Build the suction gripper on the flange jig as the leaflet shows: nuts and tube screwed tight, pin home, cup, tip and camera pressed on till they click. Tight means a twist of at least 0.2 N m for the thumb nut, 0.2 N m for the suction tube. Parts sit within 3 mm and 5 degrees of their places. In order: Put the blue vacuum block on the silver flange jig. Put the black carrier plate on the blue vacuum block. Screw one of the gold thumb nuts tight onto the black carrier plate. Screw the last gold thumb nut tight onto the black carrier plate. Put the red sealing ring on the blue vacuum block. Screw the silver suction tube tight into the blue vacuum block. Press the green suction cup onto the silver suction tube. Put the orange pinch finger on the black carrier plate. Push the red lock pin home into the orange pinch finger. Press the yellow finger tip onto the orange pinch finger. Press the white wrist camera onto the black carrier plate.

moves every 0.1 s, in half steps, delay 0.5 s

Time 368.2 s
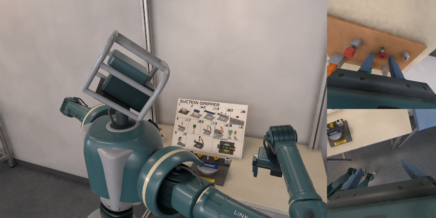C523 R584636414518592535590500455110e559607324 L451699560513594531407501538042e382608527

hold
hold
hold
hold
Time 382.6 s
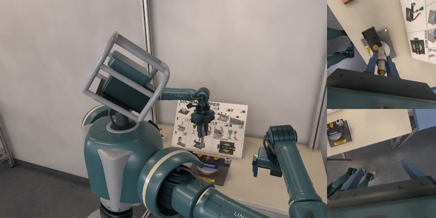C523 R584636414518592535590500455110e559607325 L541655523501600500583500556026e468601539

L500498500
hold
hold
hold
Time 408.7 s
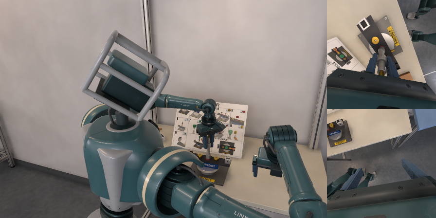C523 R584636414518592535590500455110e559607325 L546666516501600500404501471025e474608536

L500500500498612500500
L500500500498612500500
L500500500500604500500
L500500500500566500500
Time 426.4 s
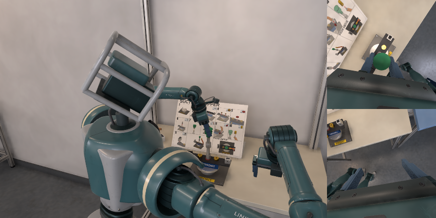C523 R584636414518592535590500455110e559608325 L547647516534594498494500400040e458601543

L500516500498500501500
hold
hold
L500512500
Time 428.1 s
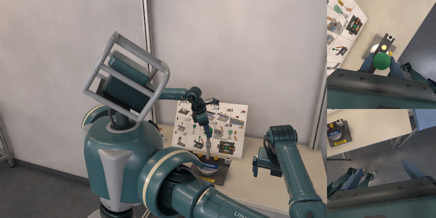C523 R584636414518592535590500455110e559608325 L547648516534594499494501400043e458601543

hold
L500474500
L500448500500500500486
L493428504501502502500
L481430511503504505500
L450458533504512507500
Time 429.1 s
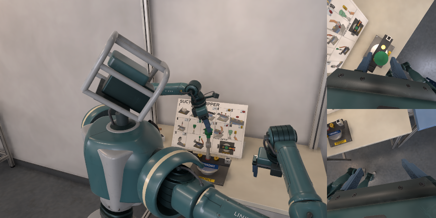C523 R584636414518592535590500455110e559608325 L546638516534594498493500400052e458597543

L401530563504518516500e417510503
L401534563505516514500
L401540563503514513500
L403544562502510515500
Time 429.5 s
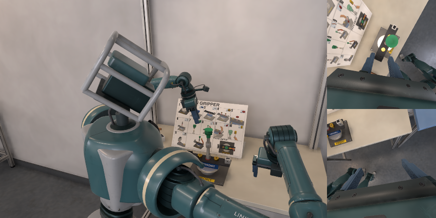C523 R584636414518592535590500456110e559608325 L531633526528596499481504402038e445597546

L406546560502508515500
L406548558503508513500
L409552557501506513500
L416552553501504513500
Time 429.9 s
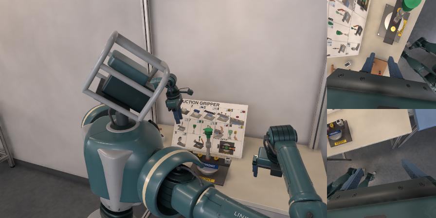C523 R584636414518592535590500456110e559607325 L510640539518598499467505406038e427600546

L429550544501504511500
L458548526
L485544509
L500528502
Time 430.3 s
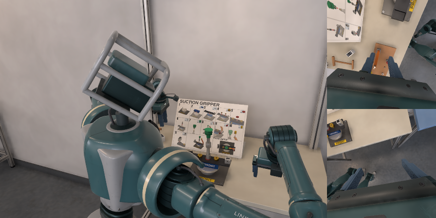C523 R584636414518592535590500456110e559607325 L489649552508600500460503408038e411604544

hold
hold
hold
hold
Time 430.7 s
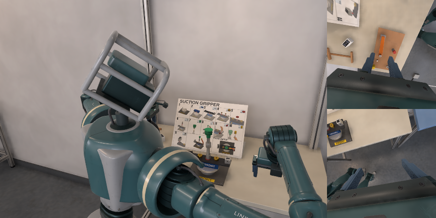C523 R584636414518592535590500455110e559607325 L475660560501600500458501409038e402607540

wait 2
L500522500
L498544500500502500500
L498556500
L500556500
L500546500
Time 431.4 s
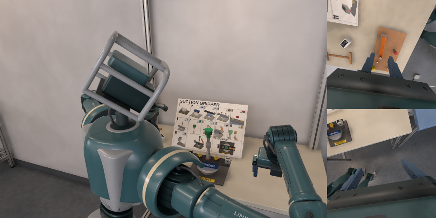C523 R584636414518592535590500455110e559607325 L474664561501600500458501409038e402607540

L500534500
L500518500
hold
hold
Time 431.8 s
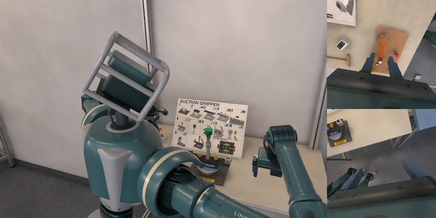C523 R584636414518592535590500455110e559607325 L474671561501600500457501410038e402608540

L500500500500500500462
hold
hold
hold
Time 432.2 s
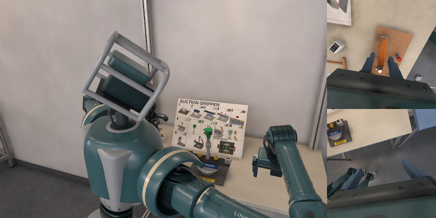C523 R584636414518592535590500455110e559607325 L474679561501600500457501410038e403609541

hold
hold
hold
hold
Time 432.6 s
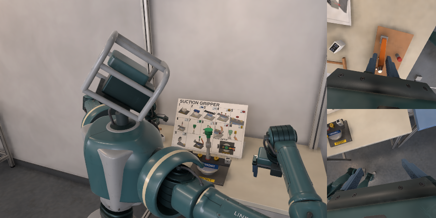C523 R584636414518592535590500455110e559607325 L474679561501600500457501410021e403609541

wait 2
L500482500
L500464500
L500454500
L501454496
L507454487500504500500
L516454471500508500500
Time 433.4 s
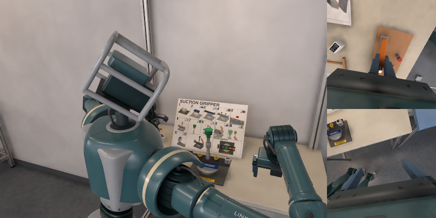C523 R584636414518592535590500455110e559607325 L474679561501600500457501410013e403609541

Re502500500 L533456443500518500500e519488507
L549460415500526500500e536488511
L560464402500528500500e553488518
L567466402500528502500e569488522
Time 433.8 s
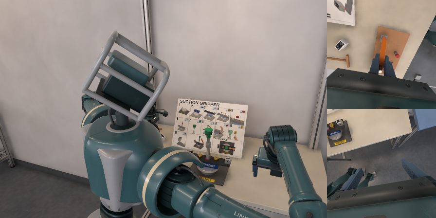C523 R584636414518592535590500455110e559607325 L474672561501600500457501410013e402608540

L572466407500528502500e585484522
L575468410500526500500e597482517
L580470413498522500500
L584474414498518500500
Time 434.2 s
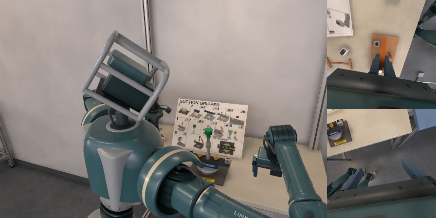C523 R584636414518592535590500455110e559608325 L481661549501600501446501416013e406606542

L591478420500514500500
L592482423500508500500
L596488426e619482473
L599490428498496500500
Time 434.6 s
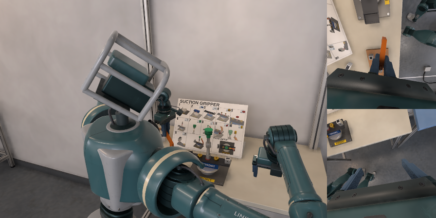C523 R584636414518592535590500455110e559608325 L496654529500600501430501428013e423603546

L603494436500484500500
L606498441500472498500
L611500448500460498500
L609502460500452498500
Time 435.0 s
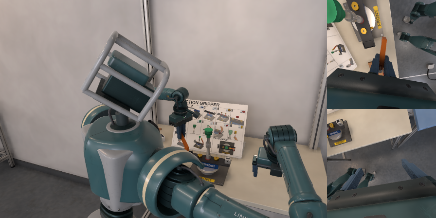C523 R584636414518592535590500455110e559608325 L515649512499600501423500436013e449600545

L598502496500454498500
L579502537500462498500
L547504574500476498500
L519508587
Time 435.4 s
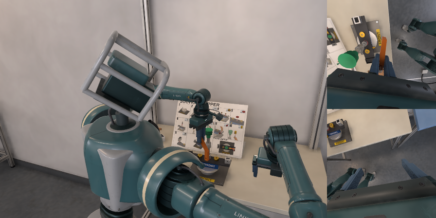C523 R584636414518592535590500455110e559608325 L537647498499600500431500428013e473597536

L503520569
L499532535
L501526513
hold
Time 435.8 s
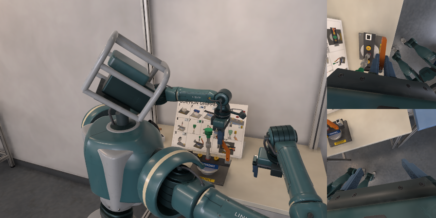C523 R584636414518592535590500455110e559608325 L558647496499600500456499410013e489597524

hold
hold
hold
hold
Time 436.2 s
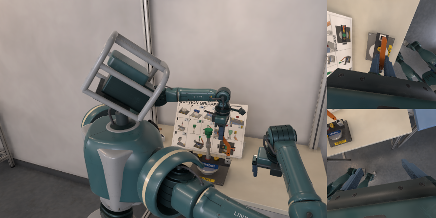C523 R584636414518592535590500456110e559608325 L560651509500600500460500408013e487600526

hold
L498508501
L498516501500498500500
L498520501
L500516500
L500516500
L500514500
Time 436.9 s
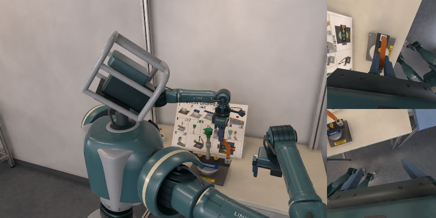C523 R584636414518592535590500455110e559608325 L560653509500600500460500408013e487600526

L500508500
L500502500
hold
hold
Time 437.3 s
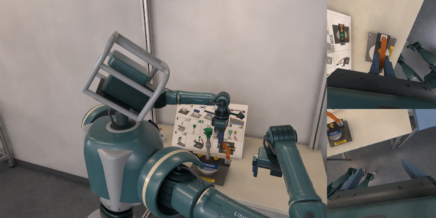C523 R584636414518592535590500455110e559608325 L560656509500600500461500408013e487602526

L500510500
L500520500
L500522500
L500518500
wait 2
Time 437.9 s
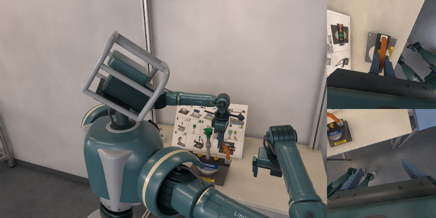C523 R584636414518592535590500455110e559608325 L560658509500600500461500408013e487603526

hold
L500504500500500500515
L500502500500500500512
hold
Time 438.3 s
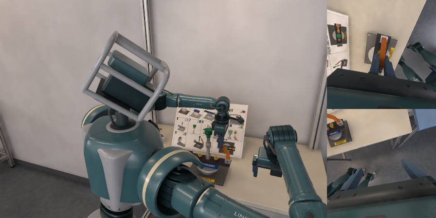C523 R584636414518592535590500455110e559608325 L560662509500600500461500408013e487605526

hold
hold
hold
hold
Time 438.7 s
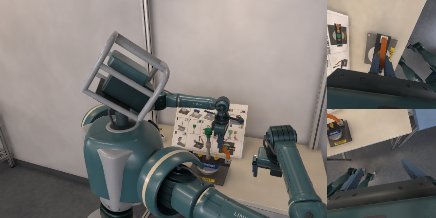C523 R584636414518592535590500455110e559608325 L560662509500600500461500408017e487605526

hold
hold
L500472500
L500444500
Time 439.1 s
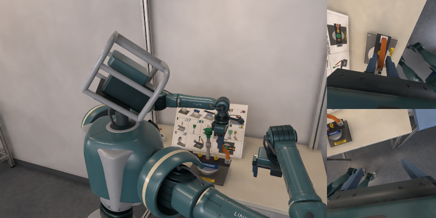C523 R584636414518592535590500455110e559608325 L560662509500600500461500408025e487605526

L501424496
L502424486
L508446453
L508476420500500500511
L481498414500502498500
L447504435500504492500e470490527
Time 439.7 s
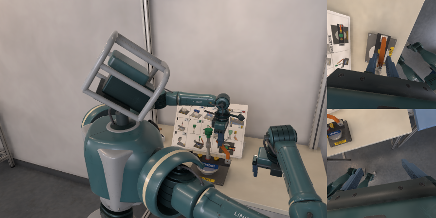C523 R584636414518592535590500455110e559608325 L560656509500600500461500408025e487602526

L413506476497504487500
L392508509496500484500
L385508528494490484500
L388510533492476483500
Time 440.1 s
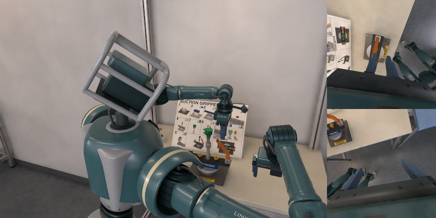C523 R584636414518592535590500455110e559608325 L561645500500600500460500408025e490597523

L394514541489456481500
L403516549485440480500
L420518556480430480500
L435518560475426483500
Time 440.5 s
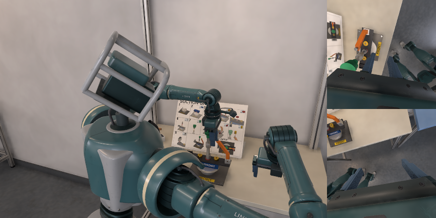C523 R584636414518592535590500456110e559608325 L545646493509600500459504409036e477596533

L445520562473426485500
L449520563471426486500
L449518561468428490500
L450518559466428489500
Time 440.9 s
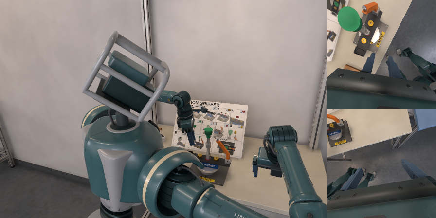C523 R584636414518592535590500456110e559608325 L523649501524597498487501401036e449600545

L450518557465428491500
L447520554463430491500
L444520548463430492500
L442520539460432494500
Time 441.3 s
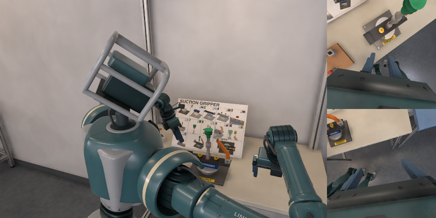C523 R584636414517592535590500456110e559608325 L510653514538592496539480410036e421606546

L440520532458434493500
L439520528456434493500e428494444
Re499494498 L441520522454434494500e436498442
L443520520454434494500
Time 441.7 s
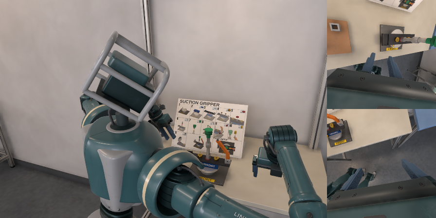C523 R584636414518592535590500456110e559608325 L499657526548588494575456450036e398608538

L445522523452436494500
L448522524452438496500
L452522525449440497500
L457522524449440497500e479500470
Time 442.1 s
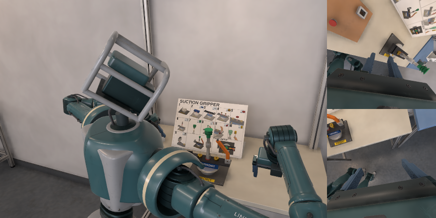C523 R584636414518592535590500456110e559608325 L486661533556583494583445507036e382606527

L460522527447440497500e478504472
L462522525449442497500e485506478
L465530522455450497500e489498485
L473536518466460497500e497500495
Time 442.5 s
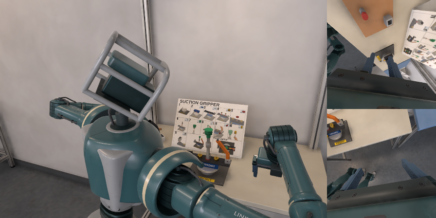C523 R584636414518592535590500456110e559607325 L474665538563577493564454562036e372605516

L485542511482478499500e501506504
L495542503
L500528500500500500500
hold
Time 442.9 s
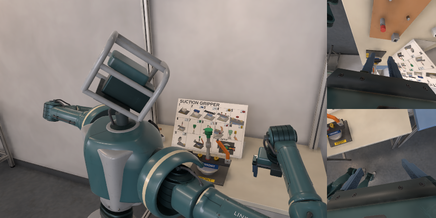C523 R584636414518592535590500455110e559607325 L465670543568573493527483595036e368605510

hold
hold
hold
hold
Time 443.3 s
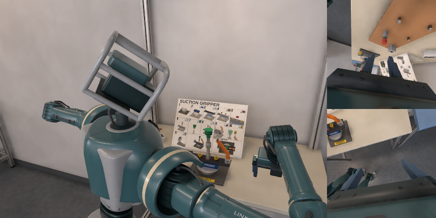C523 R584636414518592535590500455110e559607325 L462678546571570494509499600036e368606510

hold
L502516500
L504534501
L504540501
L502538500
L500532500
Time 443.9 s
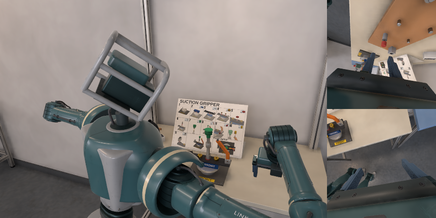C523 R584636414518592535590500455110e559607325 L462680546571570494509499600036e368606511

L500526500
hold
L500504500
hold
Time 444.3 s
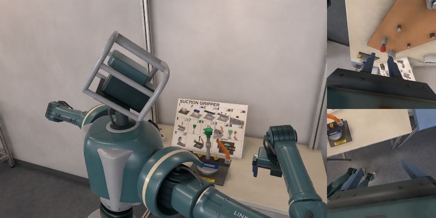C523 R584636414518592535590500455110e559607325 L463685546571570494509499600036e370607514

L498500500500502500464
hold
hold
hold
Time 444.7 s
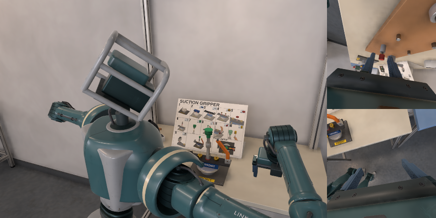C523 R584636414518592535590500455110e559607325 L463691546571570494509499600036e372609516

hold
hold
hold
hold
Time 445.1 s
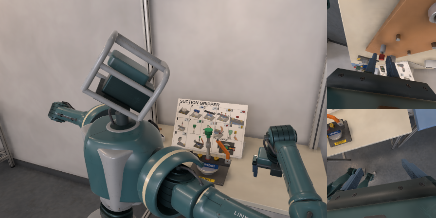C523 R584636414518592535590500455110e559607325 L462691546571570494510499600021e372609516

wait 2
L500482500
L502466500
L505458497504504501500e488492484
L512460493512510501500
L524464488529520501500
L534472480543532503500
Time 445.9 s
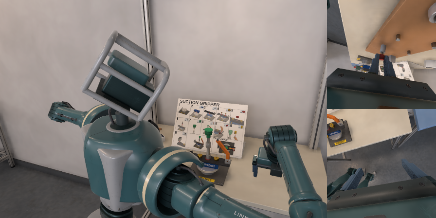C523 R584636414518592535590500455110e559607325 L462691546571570494510499600014e372609516

L548474475553542503500
L556474475559548505500e518492525
L565476480563550506500
L570476485564552508500
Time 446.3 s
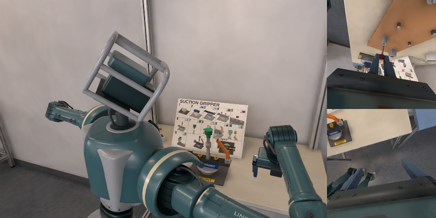C523 R584636414518592535590500455110e559607325 L464683545570571495513495599014e370607513

L577480489561552512500
L583482492561552512500
L589482490562552514500
L592482478562552516500
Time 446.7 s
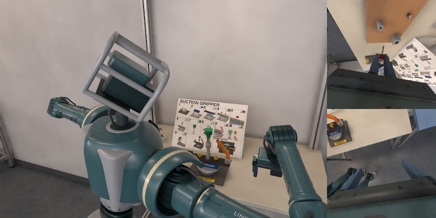C523 R584636414518592535590500455110e559607325 L473677541567574502540462583014e373604517

L595484460558550517500
L595488444553546520500e637516562
L590490430549540519500
L585492421546538520500
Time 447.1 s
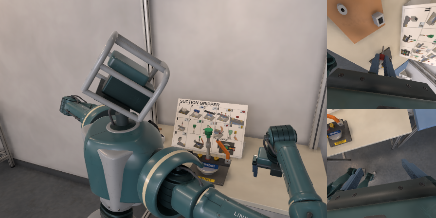C523 R584636414518592535590500455110e559607325 L489673538563577511568438538014e383607528

L575496408544534522500e683510512
L565498401543530524500e693502490
L546504394543524526500e693504465
L535510395541516527500e690508435
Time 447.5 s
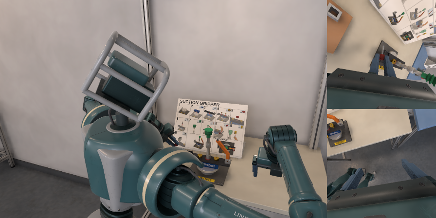C523 R584636414518592535590500455110e559607325 L509669530559578522581444484014e408611542

L552520410535502524500e677512415
L576530431527488517500e659502394
L589534451518478509500e623504398
L595530467512476501500e588516409
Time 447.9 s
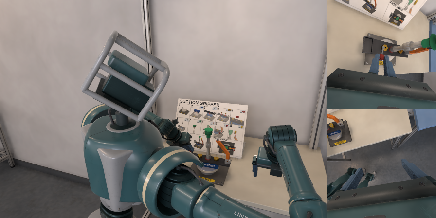C523 R584636414518592535590500455110e559607325 L524668514554578532580464452014e445613546

L590530478507478498500e562526421
L584526488503480495500e547524430
L563516506501486494500
L540508523
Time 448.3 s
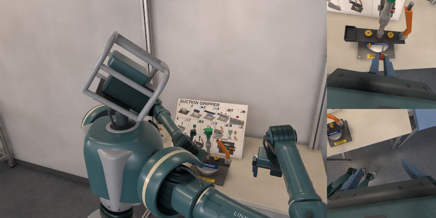C523 R584636414518592535590500455110e559607325 L537673493540575552582497443014e483614529

L519504521
L508502510500500500500
hold
hold
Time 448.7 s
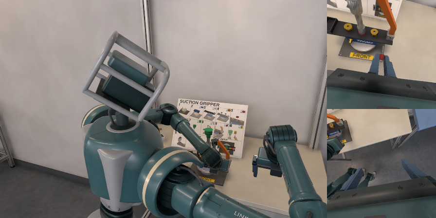C523 R584636414518592535590500455110e559607325 L557679488529571564591501458014e498618511

hold
hold
hold
L501498511
